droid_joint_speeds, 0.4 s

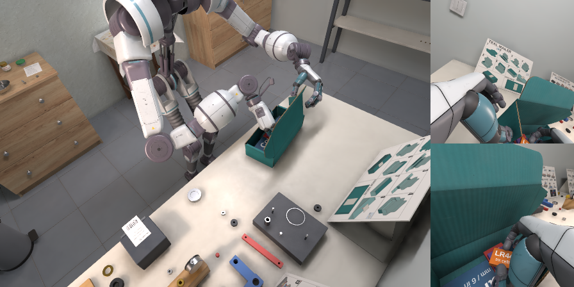R joints 49 27 -62 121 -7 -103 116, 609 -18 38, 37 27 -89, 66 -75 5, 20, tips 25 30 133, 27 85 135, 9 56 79. L joints 25 41 -15 119 63 -41 48, 633 123 141, 8 -86 -50, -100 -5 -6, 43, tips 21 -26 154, 30 -89 154, 6 -89 155. Torso joints 510. Base. Camera 946 -709 907, -47 44 -77, 76 64 -10

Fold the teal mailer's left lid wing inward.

[0.00, 0.00, 0.00, 0.00, 0.00, 0.00, 0.00, 0.96, 0.000, 0.000, 0.000, 0.000, 0.000, 0.000, 0.000, 0.000, 0.000, 0.01, -0.15, -0.06, 0.01, -0.22, 0.11, -0.07, 0.67, -0.001, -0.009, -0.001, 0.000, 0.000, 0.000, 0.000, 0.004, -0.001, 0.000, 0.000, 0.000, 0.000]
